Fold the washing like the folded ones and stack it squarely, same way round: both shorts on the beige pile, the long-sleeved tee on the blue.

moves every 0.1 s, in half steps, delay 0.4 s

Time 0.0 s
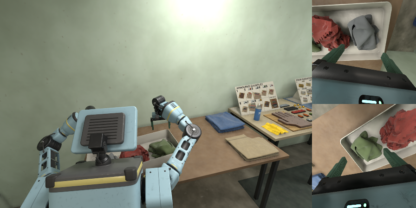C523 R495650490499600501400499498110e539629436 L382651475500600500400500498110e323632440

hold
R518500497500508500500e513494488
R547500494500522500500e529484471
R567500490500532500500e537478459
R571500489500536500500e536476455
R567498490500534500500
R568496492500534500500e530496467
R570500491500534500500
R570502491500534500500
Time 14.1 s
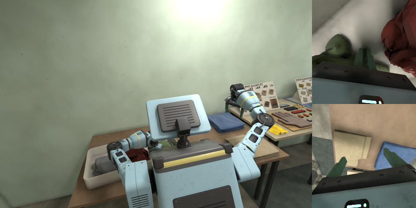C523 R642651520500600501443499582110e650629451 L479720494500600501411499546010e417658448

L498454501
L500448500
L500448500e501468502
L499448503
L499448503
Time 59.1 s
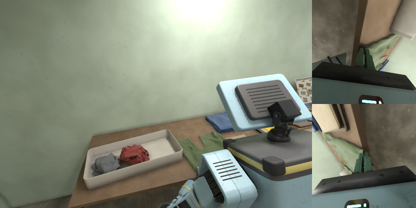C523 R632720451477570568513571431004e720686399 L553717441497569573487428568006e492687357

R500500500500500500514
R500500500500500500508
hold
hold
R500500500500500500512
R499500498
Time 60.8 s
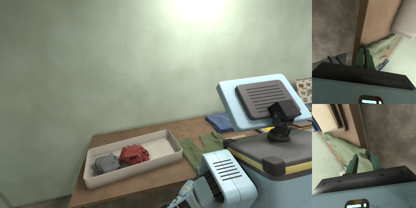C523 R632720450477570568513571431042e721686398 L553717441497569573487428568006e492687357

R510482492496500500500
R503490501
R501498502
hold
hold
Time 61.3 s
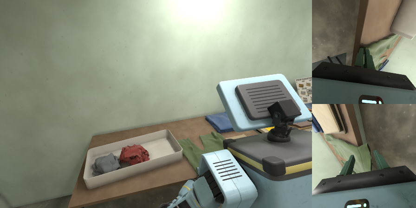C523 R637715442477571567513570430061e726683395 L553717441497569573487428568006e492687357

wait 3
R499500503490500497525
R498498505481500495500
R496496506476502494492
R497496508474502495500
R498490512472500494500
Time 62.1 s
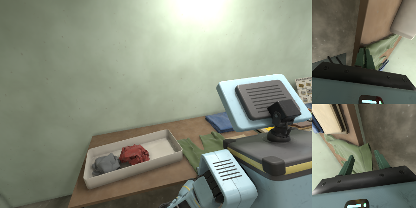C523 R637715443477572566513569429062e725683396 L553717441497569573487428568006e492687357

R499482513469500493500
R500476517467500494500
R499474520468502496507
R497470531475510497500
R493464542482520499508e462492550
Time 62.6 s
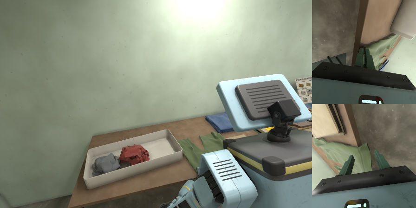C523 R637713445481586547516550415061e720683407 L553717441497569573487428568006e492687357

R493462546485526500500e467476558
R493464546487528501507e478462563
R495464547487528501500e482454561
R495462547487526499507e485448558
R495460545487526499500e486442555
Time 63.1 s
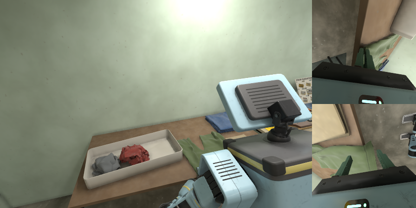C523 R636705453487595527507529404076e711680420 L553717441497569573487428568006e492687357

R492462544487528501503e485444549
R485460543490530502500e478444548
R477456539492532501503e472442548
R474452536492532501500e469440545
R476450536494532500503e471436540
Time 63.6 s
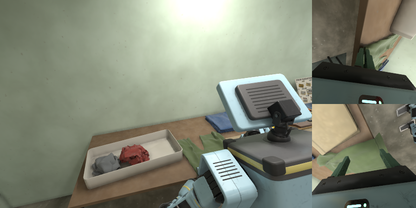C523 R634695465493598518483517403093e707666436 L553717441497569573487428568006e492687357

R473450535494534500500e470434538
R473452535494534500503e469432534
R473450535494532500500e466432529
R474446536494532500503e467428524
R473450535492534501500e465428520
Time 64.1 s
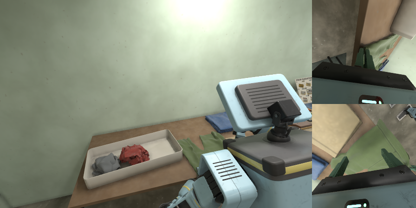C523 R628682476497599512454509411099e699649447 L553717441497569573487428568006e492687357

R473452535494534500503e465430516
R473450535494532500500e462430513
R473452535494532500500
R472450537494534502500e451458507
R473454535494532502500 L500500500
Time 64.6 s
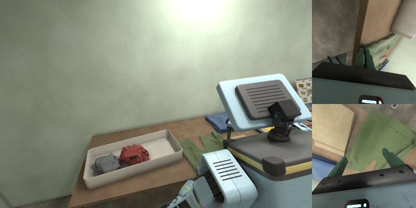C523 R621669485499600506429503430108e689630454 L553717441497569573487428568006e492687357

R483472522497518499500
R494494507499506498500
hold
R502498499501500502500
R500500500 L500498500499500503500
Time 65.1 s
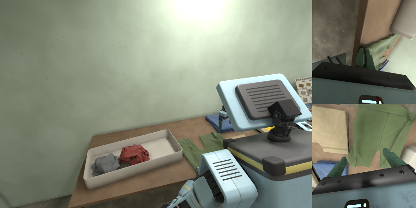C523 R614657494499600500412499453108e677620456 L553717441497569573487428568006e492687357

L504486500495508509500
L512474504491514516500
L515468505489518522500
L517466504487518522500
L517468504487518522500
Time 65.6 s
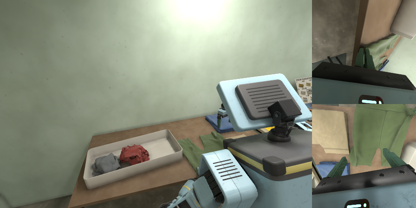C523 R614656495499600500411500454108e678620456 L553717441497569572489428569006e492687359

L515468505489520522500
L513468506489520522500
L513468506489518522500
L515468505489518522500
L517468504489518522500
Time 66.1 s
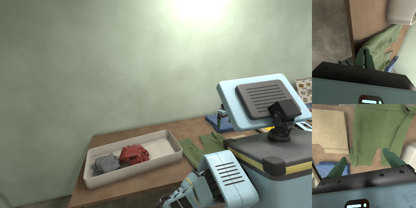C523 R614656495499600500411500454108e678620456 L557708442494575566514435575005e495687372

L526476505489522522500
L535484507491526521500
L541486510492528518500
L542486509494530517500
L541486510494530517500
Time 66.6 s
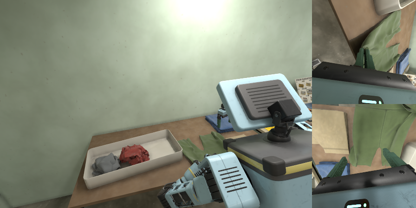C523 R614656495500600500411500454108e678620456 L561699443490579560540448576005e501684386

L541486510492528518500
L540488508492528518500
L542488507492528518500
L542486509492528518500
L542484509492530518500e529468551
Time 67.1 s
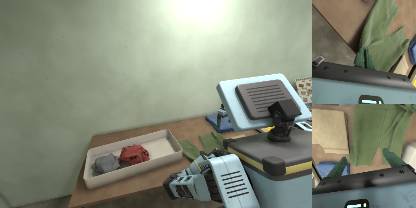C523 R614656495500600500411500454108e678620456 L572696446491581557566462564005e509681399

L542486509492530518500e524454555
L542488509494528517500e524448553
L542488509493528516500e526444550
L542490507492528518500e529446545
L540498508495528519500
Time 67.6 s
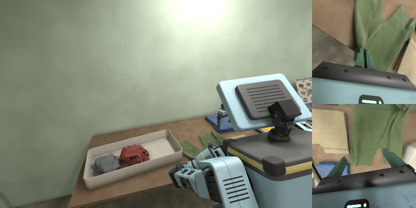C523 R614657495500600500411500454108e678620456 L583692448491584554587480546005e517673412

L537508507499528518500
L536514505499528518500
L535514506500526517500
L535514506500526517500
L536516503500528517500
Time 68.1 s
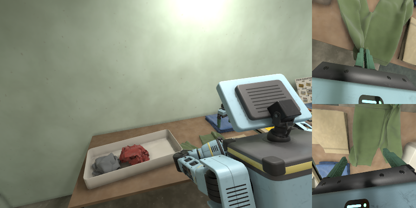C523 R614656495499600500411500454108e678620456 L594691450490585552597498522005e525662422

L536514505499528520500
L535512507501526519500
L537512507500526517500
L536514505500528517500
L535514506499528520500
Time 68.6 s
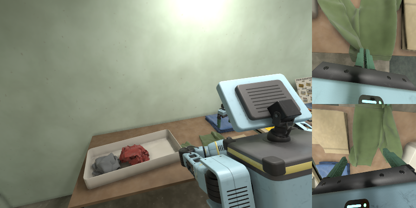C523 R614656495500600500411500454108e678620456 L604695451489583555599514498005e534658426

L533514506499526520500
L535514507500526517500
L535516506500528517500
L530518505501526519500
L523520504502524521500
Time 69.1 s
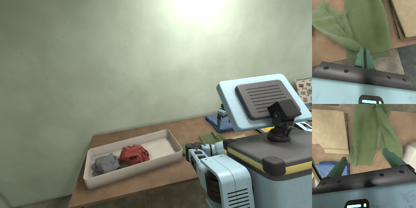C523 R614656495500600500411500454108e678620456 L613698453488581558591532474005e544654428

L518522501502524521500
L517522500502524521500
L518520501502524521500
L518518501503524523500
L516520502503524523500
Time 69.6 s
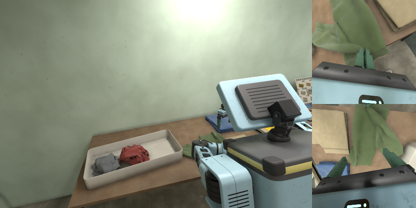C523 R614656495499600500411500454108e678620456 L621703454488578561575547454005e552651429

L518520501502524521500
L518520501502524521500
L518520501502524521500
L518518501502524521500
L516516502504522520500e521506494
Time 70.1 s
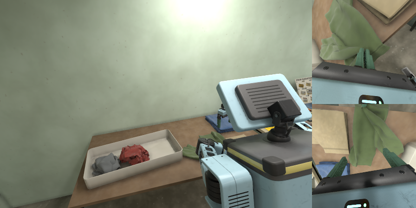C523 R614656495499600500411500454108e678620456 L626709455487574566553562441005e560649429

L511512500503514512500
hold
hold
hold
L500500500
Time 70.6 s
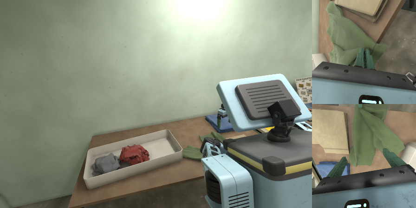C523 R614656495499600500411500454108e678620456 L630714455487570570527571435005e566650428

hold
Le497512497
Le491526493
Le490534491
L503502503e494532490
L511504511e503526490
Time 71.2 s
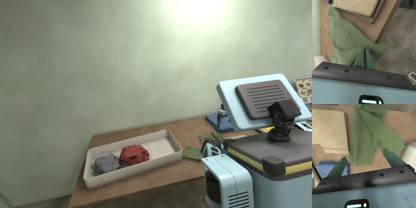C523 R614656495499600500411500454108e678620456 L630714455487570571527571435005e565650427

L517504517
L521506520e515516490
L516504517
R500500500
L503500501
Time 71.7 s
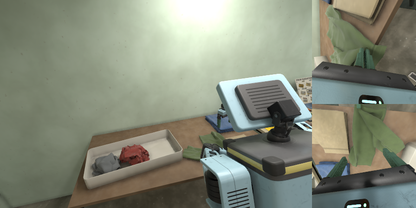C523 R614656495499600500411500454108e678620456 L632715457487570570527571435005e565657425

hold
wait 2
L501500502500500500514
L503500501500500500505
hold
hold
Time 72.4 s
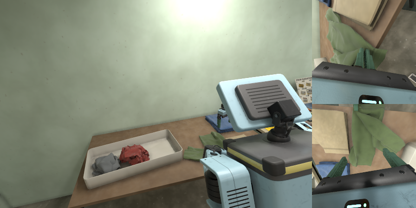C523 R614656495499600500411500454108e678620456 L634716459487570571527571435005e566659424

hold
L500498500500500500497
L500498500500500500509
hold
hold
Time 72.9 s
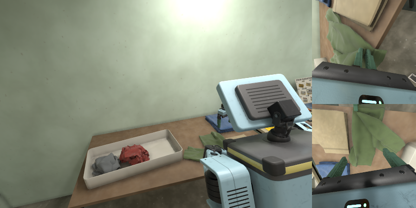C523 R614656495499600500411500454108e678620456 L635716459487570571527571435010e567659424

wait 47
L500500500500500500509
hold
hold
hold
L501494493500500500506
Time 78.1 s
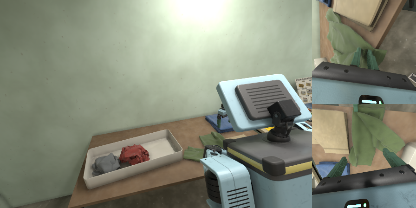C523 R614656495499600500411500454108e678620456 L635715459487570571527571435020e567659424

L504482477e501506497
L507474465500500500506e501518491
L508474462e501526487
L500474472497494497503
L487476488491484489500e486514497
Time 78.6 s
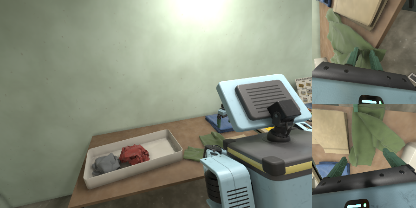C523 R614656495499600500411500454108e678620456 L635714457487570571527571435034e567659424

L478476500488476481504
L475476503487474479500
L480474504487474479503e480488510
L479474502485474480500e481476516
L481470501485474480503e479474517
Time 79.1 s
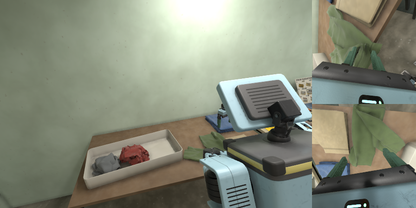C523 R614656495499600500411500454108e678620456 L633707451486575565539565434047e564664422

L479472502485474480500e476476514
L477472503487474479504e473476513
L479474502487474479500e471476514
L479474502485474480503e473476513
L479472502485474480500e470476512
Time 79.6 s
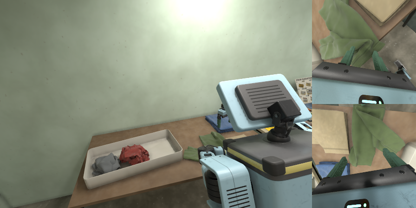C523 R614656495499600500411500454108e678620456 L628699452487585551565546440053e558659426

L477474501489472483503e470472512
L470484499491468489500e470466512
L466488501492466490503e470460512
L462490502492464490500e468458511
L461490500493464492503e468456511
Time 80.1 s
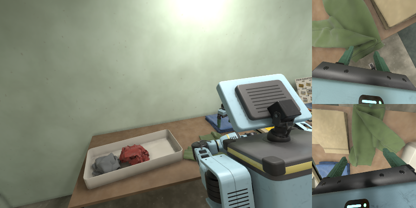C523 R614656495499600500411500454108e678620456 L622692453493592538585526454063e549652429

L461488500493464492500e467460509
L463486500492464490503e467468505
L463488500492464490500e467470503
L462488502493464492503
L462490502493464492500
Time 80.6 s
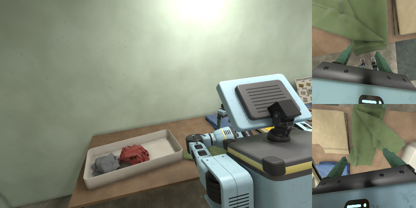C523 R614656495499600500411500454108e678620456 L612689453489595529597516483069e541641432

L464488502492464490503e465492494
L463488500492464490500e464476495
L463488500493464492503
L465488499493464492500
L468488500492464490503
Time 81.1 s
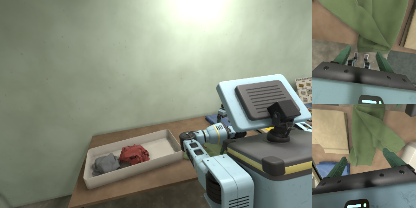C523 R614656495499600500411500454108e678620456 L602686453490598518598507516078e532638431

L468488502492464490500
L466490501493464492503
L466488501493464492500
L466488501493466492503
L465488499492464490500
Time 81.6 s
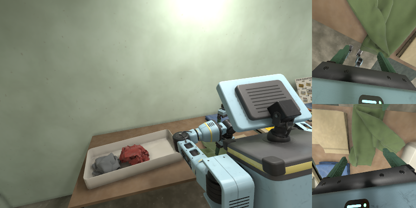C523 R614656495499600500411500454108e678620456 L593682453494599508588501548084e522637429

L466486501493464492500e464496484
L466484501497464497500
L467480503500462500505e472478490
L466482501500462500500e470468489
L464480502500462500500
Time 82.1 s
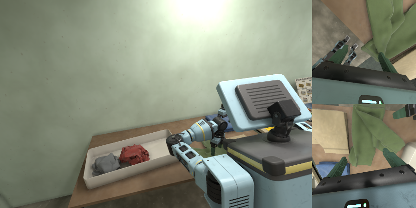C523 R614656495499600500411500454108e678620456 L583679454500600500567500574090e513637425

L466480501500462500500
L466480501500462500504
L466480501500462500500
L466480501500462500500
L465480499498460501500e477484486
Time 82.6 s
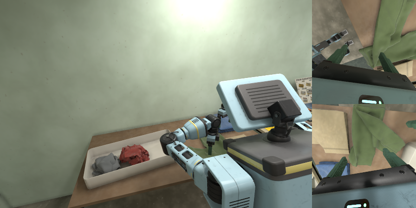C523 R614656495499600500411500454108e678620456 L574674454500600501537499593095e505632422

L465480499498460501504
L466480501500462500500
L466480501500462500503e476478484
L466478501500462500500e475464482
L465478503500462500500
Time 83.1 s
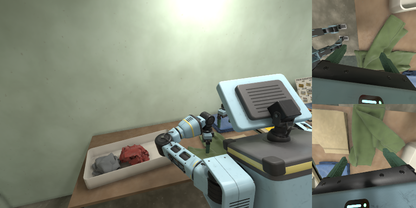C523 R614656495499600500411500454108e678620456 L565668454500600500501500600103e498629418

L467478503500462500500
L467482503500462500504
L466480501500462500500
L474484500500470500500
L487492499
